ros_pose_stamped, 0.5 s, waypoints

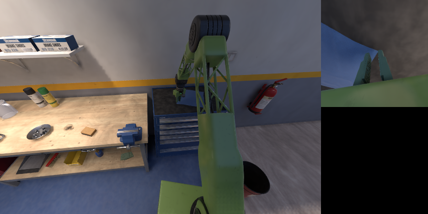R 853 148 990, 0 -1 -100, -64 77 0, 20. Base. Head 8 42. Camera 23 206 1652, 74 10 -67, 14 -99 0
pose: {position: {x: 0.8525, y: 0.1477, z: 0.9905}, orientation: {x: 0.339, y: -0.941, z: 0.002, w: 0.002}}
gripper: {position: 0.0200}
base: {forward: 0.0000, left: 0.0000, turn_left: 0.000}
head: {pan: 0.138, tilt: 0.732}

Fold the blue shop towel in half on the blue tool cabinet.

pose: {position: {x: 0.8569, y: 0.1516, z: 0.9879}, orientation: {x: 0.343, y: -0.939, z: 0.002, w: -0.001}}
head: {pan: 0.140, tilt: 0.733}
